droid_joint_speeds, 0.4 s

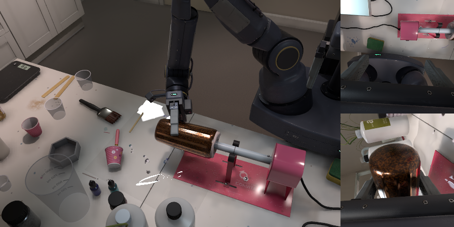R joints 50 30 -21 125 87 79 -76, 371 -384 126, 88 40 -24, -26 -2 -97, 71. L joints -56 21 -2 84 -11 91 56, 305 -47 371, 0 0 -100, 0 -100 0, 110. Torso joints 447. Camera 793 -148 751, -58 -34 -74, -44 89 -7

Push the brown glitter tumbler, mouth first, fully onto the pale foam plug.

[-0.01, 0.00, 0.01, 0.04, 0.02, -0.01, -0.04, 0.44, 0.00, 0.00, 0.00, 0.00, 0.00, 0.00, 0.00, 0.00, 0.000]
